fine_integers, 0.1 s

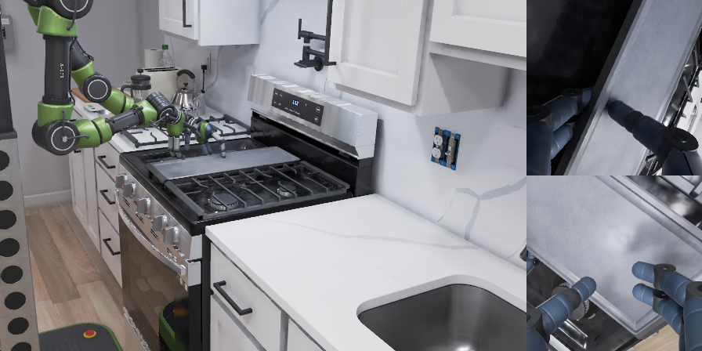R 475 -61 110, 27 22 -94, -74 -58 -35, 33, tips 0 -26 145, 12 25 146, -12 24 146. L 666 25 44, 37 -64 -67, 33 -59 74, 6, tips 0 3 143, 12 -18 147, -12 -21 145. Base. Camera -250 -1895 725, 47 82 -34, 87 -49 3
47511,-6098,10999,-25234,12305,-2170,3331,0,-2578,14516,1151,2489,14636,-1152,2437,14643,66616,2534,4354,22489,5972,2745,567,0,285,14282,1152,-1840,14669,-1151,-2145,14515,0,0,0

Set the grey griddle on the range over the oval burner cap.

47480,-6157,11013,-25229,12304,-2164,3318,0,-2572,14520,1151,2462,14630,-1151,2428,14649,66704,1410,4439,22648,6029,2766,0,0,-264,14095,1151,315,13614,-1151,-989,14218,-1,12,1
